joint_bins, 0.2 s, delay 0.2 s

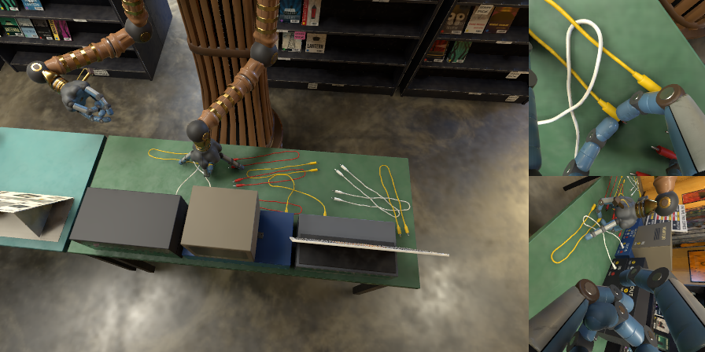R joints -46 -9 92 100 78 -116 -32, 444 -377 1041, 33 86 -40, 87 -10 49, 0, tips 0 16 155, 17 0 179, 0 -24 111, -17 0 179. L joints -9 4 -21 86 1 -90 30, 511 9 801, 0 0 -100, -100 0 0, 5, tips 0 13 161, 137 0 165, -1 -12 161, -136 0 166. Torso joints 589. Base. Camera 1104 346 2061, -41 -7 -91, -11 99 -3

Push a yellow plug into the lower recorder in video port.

129 128 128 128 128 128 128 0 128 129 126 128 128 128 128 128 128 128 128 128 128 128 128 132 128 124 128 0 128 128 128 128 128 128 128 128 128 128 128 128 128 128 128 128
